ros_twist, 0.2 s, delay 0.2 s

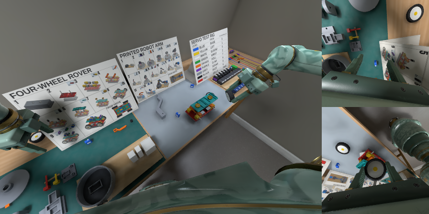R 409 -440 159, 9 44 -89, -98 19 0, 56. L 383 366 144, 0 0 -100, 100 4 0, 69. Base. Camera 133 -18 535, 60 -15 -78, -24 -97 0

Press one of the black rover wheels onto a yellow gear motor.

right_twist: {linear: {x: -0.015, y: 0.028, z: 0.006}, angular: {x: 0.53, y: -0.40, z: -1.37}}
right_gripper: {position: 0.047}
left_twist: {linear: {x: 0.000, y: 0.000, z: 0.000}, angular: {x: 0.00, y: 0.00, z: 0.00}}
left_gripper: {position: 0.069}
cmd_vel: {linear: {x: 0.000, y: 0.000}, angular: {z: 0.00}}
